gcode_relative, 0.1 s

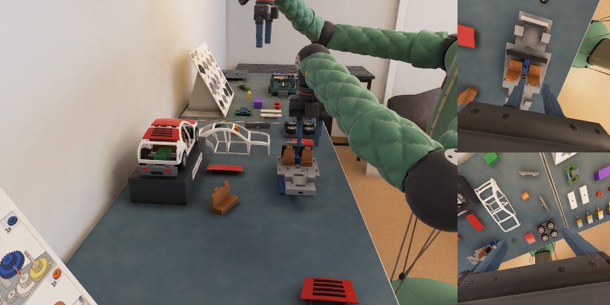R 739 -35 1187, 0 0 -100, 0 -100 0, 110. L 521 324 976, -2 -1 -100, -97 -22 2, 35. Camera 418 1312 1336, 29 -88 -38, -95 -32 1

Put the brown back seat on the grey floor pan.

T2 G91 G1 X3.2 Y3.2 Z6.1 A-0.1 B0.0 C1.0 S38.4
